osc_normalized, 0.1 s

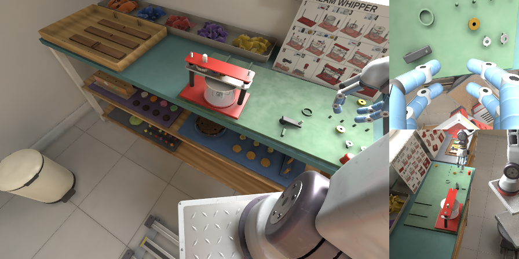R 573 -267 166, 0 0 -100, -66 -75 -1, 34, tips 18 -25 147, 18 25 147, -18 25 147, -18 -25 147. Head -5 56. Camera 301 184 534, 55 -5 -83, -9 -100 0

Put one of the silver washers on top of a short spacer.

[-0.058, -0.086, -0.069, 0.005, -0.005, -0.116, 0.47, 0.000, 0.000, 0.000, 0.000, 0.000, 0.000, 0.000, 0.000, 0.000, 0.000, 0.000, 0.000, 0.000, 0.000]
